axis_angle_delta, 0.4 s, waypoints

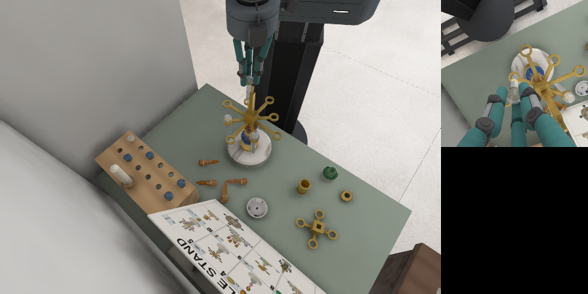R 334 -90 254, 0 0 -100, 20 98 0, 21. Base. Camera 792 -32 706, -48 -17 -86, -21 97 -7

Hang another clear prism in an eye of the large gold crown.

position: -0.1 -0.1 -1.8; rotation: -0.46 -0.79 -0.41 0.1; gripper: 1.6
base: 0.0 0.0 0.0
